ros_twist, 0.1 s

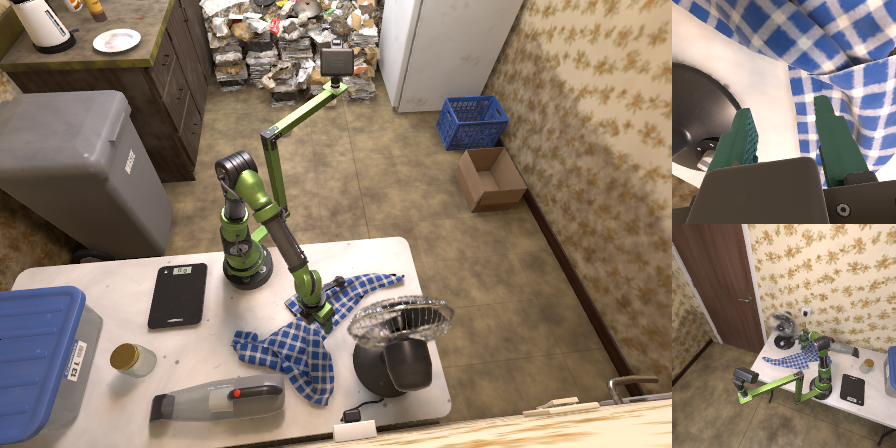R 351 -17 869, 21 -3 -98, -98 5 -21, 46. Camera 534 -223 1819, -32 44 -84, 78 62 3

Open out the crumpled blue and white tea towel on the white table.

twist: {linear: {x: -0.024, y: -0.026, z: 0.013}, angular: {x: -0.20, y: 0.00, z: 1.11}}
gripper: {position: 0.046}
